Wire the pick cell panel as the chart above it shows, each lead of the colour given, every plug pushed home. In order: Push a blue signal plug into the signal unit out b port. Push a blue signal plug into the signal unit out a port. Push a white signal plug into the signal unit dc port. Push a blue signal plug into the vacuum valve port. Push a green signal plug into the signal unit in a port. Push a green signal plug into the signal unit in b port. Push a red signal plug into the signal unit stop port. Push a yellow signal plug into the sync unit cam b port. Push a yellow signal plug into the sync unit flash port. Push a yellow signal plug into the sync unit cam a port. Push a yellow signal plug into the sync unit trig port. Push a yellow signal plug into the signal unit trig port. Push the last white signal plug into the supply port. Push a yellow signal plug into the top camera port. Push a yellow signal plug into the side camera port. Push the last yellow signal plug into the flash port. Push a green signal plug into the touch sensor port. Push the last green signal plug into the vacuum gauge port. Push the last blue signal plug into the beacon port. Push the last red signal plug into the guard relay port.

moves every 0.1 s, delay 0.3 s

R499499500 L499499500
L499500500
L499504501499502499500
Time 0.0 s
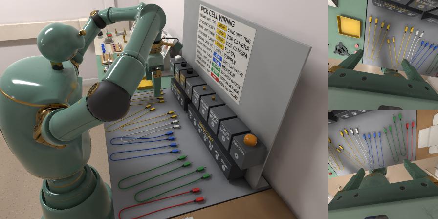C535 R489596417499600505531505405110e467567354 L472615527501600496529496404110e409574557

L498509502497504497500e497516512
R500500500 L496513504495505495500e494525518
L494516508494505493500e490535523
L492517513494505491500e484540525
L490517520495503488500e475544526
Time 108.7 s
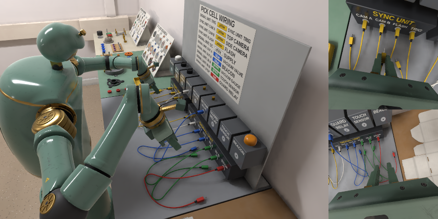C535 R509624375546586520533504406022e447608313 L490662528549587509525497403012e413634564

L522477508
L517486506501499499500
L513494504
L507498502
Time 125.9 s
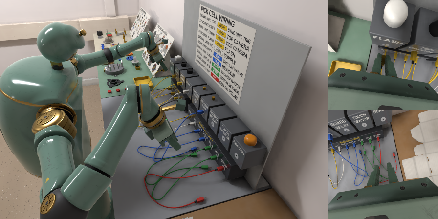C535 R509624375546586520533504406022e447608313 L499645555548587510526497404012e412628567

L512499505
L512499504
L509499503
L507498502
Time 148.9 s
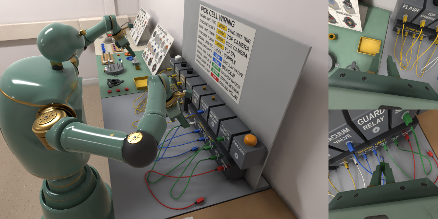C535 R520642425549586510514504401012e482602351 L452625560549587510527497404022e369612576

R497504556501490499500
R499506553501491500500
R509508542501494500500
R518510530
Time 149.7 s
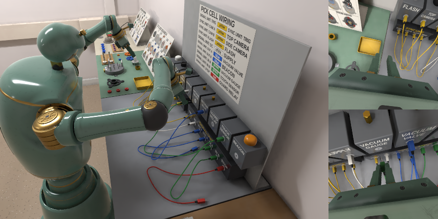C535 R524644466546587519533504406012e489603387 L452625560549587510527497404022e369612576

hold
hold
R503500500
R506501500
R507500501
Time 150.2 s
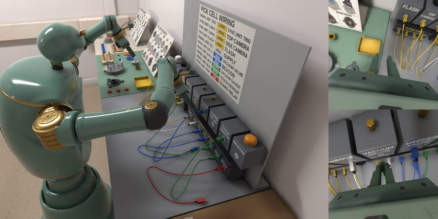C535 R527644466546586520534504406012e489604388 L452625560549587510526497404022e369612576

R508499502
R511499503
R513500503
R511500503
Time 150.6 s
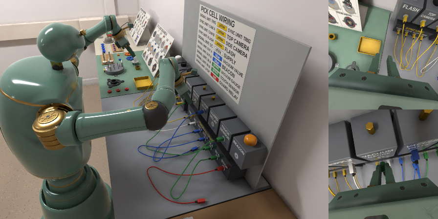C535 R529644467546587520534504406012e489604389 L452625560549587510527497404022e369612576

R510500502
R504500500
R500500499
hold
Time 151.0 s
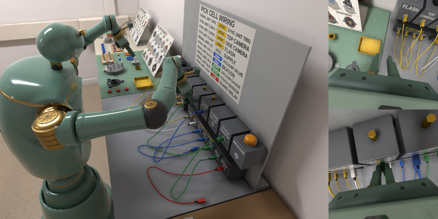C535 R532644468545587520534504406012e489605391 L452625560549587510526497404022e369612576

R500500499
hold
hold
R500500499500500500515
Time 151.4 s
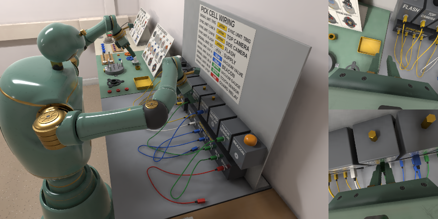C535 R532644468546587520534504406012e489605391 L452625560549587510526497404022e369612576

R500500499500500500510
hold
hold
R499498500
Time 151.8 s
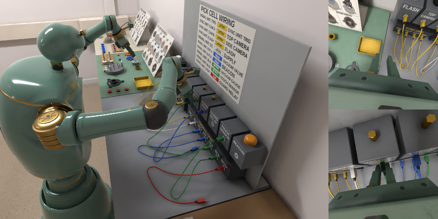C535 R532644468546587520534504406026e489605390 L452625560549587510526497404022e369612576

R497494500
R494488497
R491482489
R489480478
R492485464
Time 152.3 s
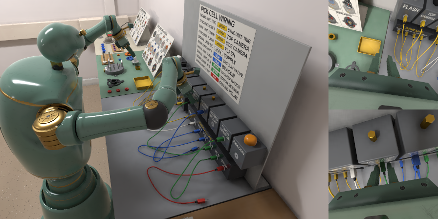C535 R531643468546587520534504406022e489604390 L452625560549587510526497404022e369612576

R497493453
R499498447
R499500446
R500501446
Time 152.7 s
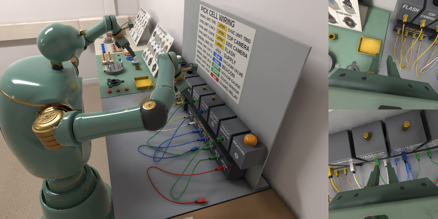C535 R528636459546586520534504406022e489600381 L452625560549587510526497404022e369612576

R501504448
R503516454499498501500
R504529462499495501500
R506541476499494500500
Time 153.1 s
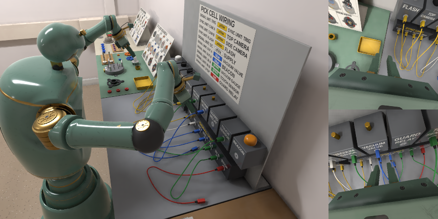C535 R528636434546586521534504406022e484603355 L452625560549587510526497404022e369612576

R507548489500493500500
R506551498500491500500
R506550502500491500500
R504542511500494499500
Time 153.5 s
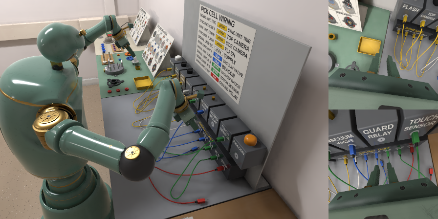C535 R530649421545586523541504409022e480614344 L452625560549587510526497404022e369612576

R502531520
R500519521
R499509516
R499503507
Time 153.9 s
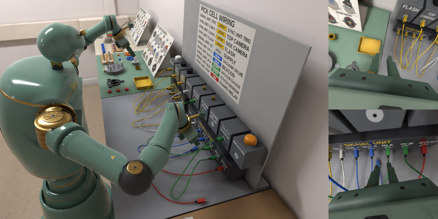C535 R533667422542587527549504413022e479622344 L452625560549587510526497404022e369612576

R499500502
hold
hold
R498502498500499500478
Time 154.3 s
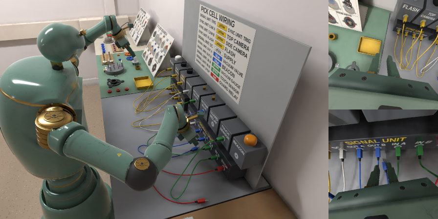C535 R533673429542586528550503413022e482625349 L452625560549587510526497404022e369612576

R496505496
R496511495
R497515496
R500514499
R502510501500500500526
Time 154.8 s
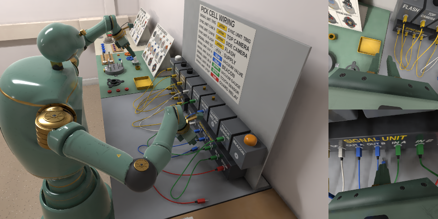C535 R532674428542586528551503414000e481625349 L452625560549587510526497404022e369612576

hold
R500501501
hold
hold
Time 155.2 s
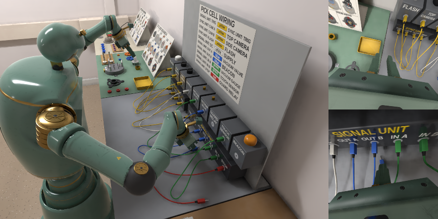C535 R532680428542586528550503414000e480628348 L452625560549587510526497404022e369612576

R501502501
R503504502
R504506502
R504506502
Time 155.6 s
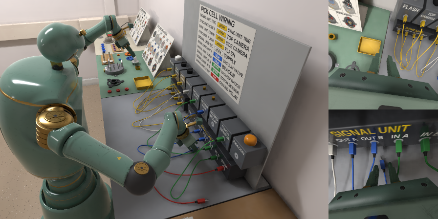C535 R532680428542586528550503414026e481629349 L452625560549587510526497404022e369612576

R503505502
R501503502
hold
hold
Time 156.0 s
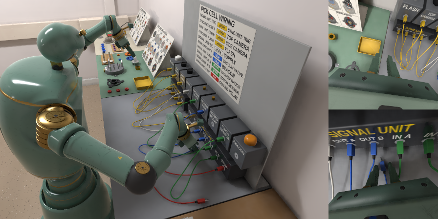C535 R533682429542586528551503414026e481630350 L452625560549587510526497404022e369612576

R499500500500500500474
hold
hold
hold
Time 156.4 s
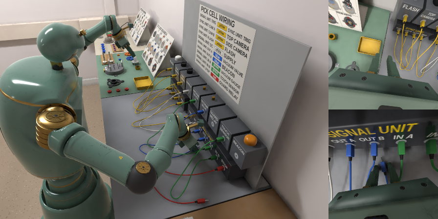C535 R534683429542586528551503414026e481630350 L452625560549587510526497404022e369612576

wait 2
R495498497
R489495494
R482488491
R477479489
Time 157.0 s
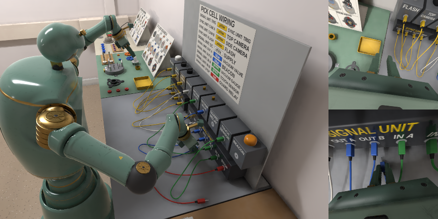C535 R534683429542586528551503414012e481630351 L452625560549587510526497404022e369612576

R477466490
R481455491
R488451490
R495449488
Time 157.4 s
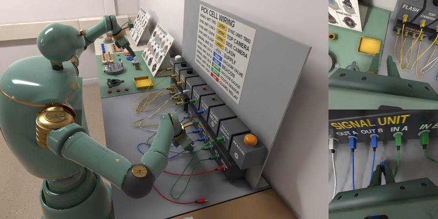C535 R527679426542586528551503414012e479628345 L452625560549587510526497404022e369612576

R501450485
R505451481
R510458474500501500500
R515466466500502500500
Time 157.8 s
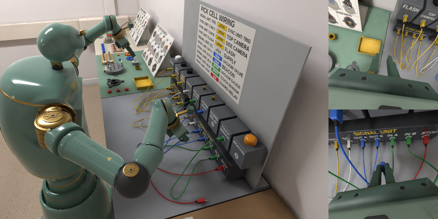C535 R521659422542586528551503414012e477618340 L452625560549587510526497404022e369612576

R521480459500505500500
R524491455500508500500
R525499453500509500500
R525502453500508500500
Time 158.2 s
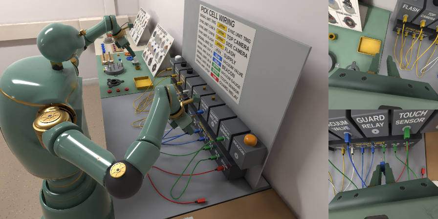C535 R525641411542586528549504413012e473611334 L452625560549587510526497404022e369612576

R527504456500507500500
R530506461500507499500
R531508475
R529508488499502499500
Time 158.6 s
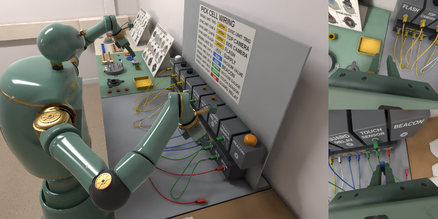C535 R537640389545586523538504408012e466612326 L452625560549587510526497404022e369612576

R523505498
R515501503e507497508
R507500503e505497505
hold
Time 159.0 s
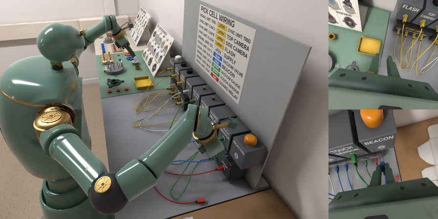C535 R550643379546587520533504406012e469614329 L452625560549587510527497404022e369612576

hold
hold
hold
hold
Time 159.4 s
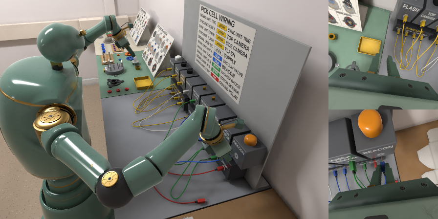C535 R553644380547586520533503406012e470613330 L452625560549587510526497404022e369613576

R503500501
R506500501500500501500
R507500501
R508499502
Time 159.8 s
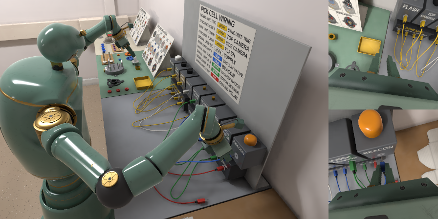C535 R553644380547586520533503406012e470613330 L452625560549587510526497404022e369613576

R510499503
R513500503
R511500503
R509500502
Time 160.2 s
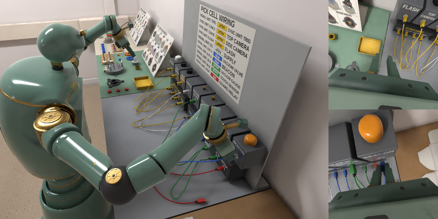C535 R555644381545587520533504406012e472613333 L452625560549587510526497404022e369613576

R503500500
R499500499
R498500499
hold
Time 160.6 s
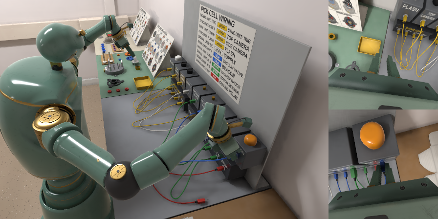C535 R558644382545587520533504406012e474613335 L452625560549587510526497404022e369613576

hold
hold
hold
hold
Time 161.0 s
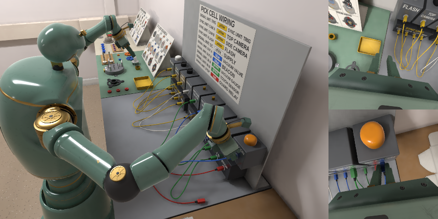C535 R558644382546587520533504406012e473613334 L452625560549587510527497404022e369613576

R499500499500500500514
R499500499500500500510
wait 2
R498496500
R496492499
R490486496
